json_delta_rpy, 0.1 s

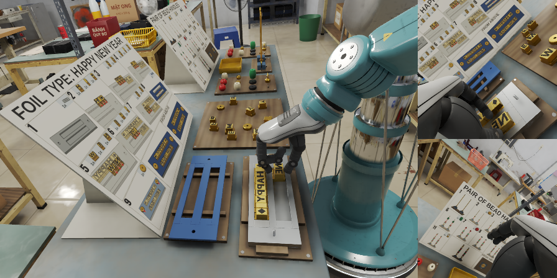R 464 -89 320, 0 0 -100, 100 0 0, 96, tips 15 -12 123, 21 106 124, 4 106 125. L 233 435 36, 0 1 -100, -97 -25 -1, 10, tips 15 -29 125, 15 -65 125, 7 -44 72. Base. Camera 170 821 379, 38 -73 -56, -92 -38 -13

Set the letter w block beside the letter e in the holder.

{"left": {"position": {"x": -0.9, "y": 0.1, "z": 5.0}, "grip": 0.11, "middle": {"middle_x": -0.5, "middle_y": 0.1, "middle_z": 1.4}}}
